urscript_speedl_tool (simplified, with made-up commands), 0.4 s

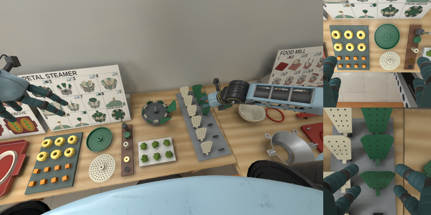R 245 541 378, -10 90 43, 98 1 20, 52, tips 18 -34 131, 19 34 131, -19 34 131, -19 -34 131. L -366 316 193, 0 100 0, 99 0 15, 112, tips 19 66 131, 19 -66 131, -19 -66 131, -19 66 131. Base. Head -9 57. Camera 638, 0 84 54, 100 0 0

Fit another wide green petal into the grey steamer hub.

right: speedl(in_tool([-0.002, 0.002, 0.008, 0.00, 0.00, 0.00]), a=5)
right: rq_move(137)
right: set_thumb([0.000, 0.000, 0.000])
right: set_index([0.000, 0.000, 0.000])
right: set_middle([0.000, 0.000, 0.000])
right: set_ring([0.000, 0.000, 0.000])
left: speedl(in_tool([0.000, 0.000, 0.000, 0.00, 0.00, 0.00]), a=5)
left: rq_move(0)
left: set_thumb([0.000, 0.000, 0.000])
left: set_index([0.000, 0.000, 0.000])
left: set_middle([0.000, 0.000, 0.000])
left: set_ring([0.000, 0.000, 0.000])
set_base([0.000, 0.000, 0.000])
set_head([0.00, 0.00])
